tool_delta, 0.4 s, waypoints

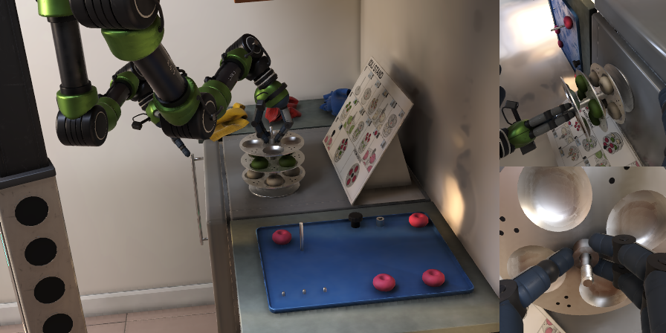R 14 705 1684, -4 100 0, -95 -4 30, 11, tips 0 -15 145, 12 13 146, -12 14 146. L -240 718 1757, 57 35 -74, 9 87 48, 126, tips 0 75 145, 12 -74 147, -12 -74 147. Base. Camera 1704, -3 42 91, 100 7 0

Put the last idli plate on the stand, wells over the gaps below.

R500500500500500500497t500500500i500499500 L500500500 B500500500
